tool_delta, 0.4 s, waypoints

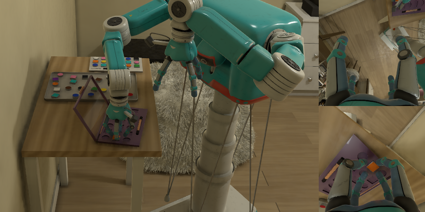R -91 875 1242, 0 100 0, -100 0 8, 32, tips 0 -23 123, 23 0 123, 0 23 123, -23 0 123. L 86 552 1045, 0 100 0, -54 0 84, 126, tips 0 73 123, 73 0 123, 0 -73 123, -73 0 123. Base. Camera 911, 3 52 85, 100 -6 0

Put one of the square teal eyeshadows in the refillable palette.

R363512482500500509501t500501500i501500500m500500500r500500500 L500500501500500500500 B500500500
